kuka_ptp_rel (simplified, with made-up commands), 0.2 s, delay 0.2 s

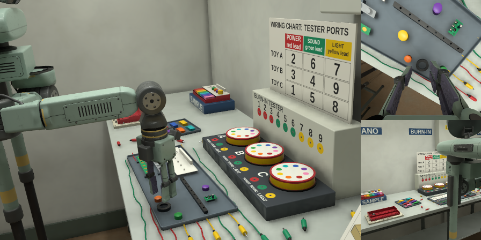R joints 103 98 -87 98 -81 92 -40, 536 -414 58, 0 1 -100, 58 -81 -1, 42. Torso joints 617. Base. Camera 420 -1267 522, 20 93 -31, 97 -24 -9

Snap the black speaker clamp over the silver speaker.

; hold
